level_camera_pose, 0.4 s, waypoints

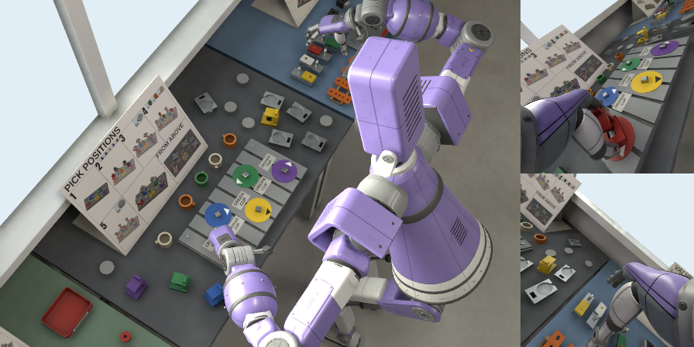R 238 1441 1179, 0 100 0, -93 0 36, 96, tips 15 -12 123, 23 106 124, 6 106 125, -10 40 66. L -50 1576 581, 2 100 2, 46 1 -89, 44, tips 15 -17 124, 24 -75 125, 7 -75 125, -10 -43 55. Base. Camera 1623, 2 89 46, 100 -2 0
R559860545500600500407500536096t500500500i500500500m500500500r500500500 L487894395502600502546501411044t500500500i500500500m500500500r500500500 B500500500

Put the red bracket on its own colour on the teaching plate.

Ri499500500 L488895395502600502546501411029t503465490i499518496m498517494
